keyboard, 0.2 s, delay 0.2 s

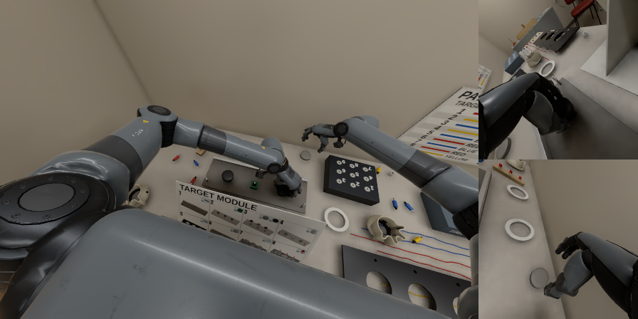R 340 585 462, 0 100 0, -56 -1 83, 70, tips 16 3 124, 27 90 124, 6 90 125, -13 40 67. L 191 638 257, 0 100 0, -86 0 51, 42, tips 17 -15 124, 26 -74 124, 6 -73 124, -14 -43 56. Base. Head 17 57. Camera 688, 0 84 54, 100 0 0

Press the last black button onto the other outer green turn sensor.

L> f1 x15
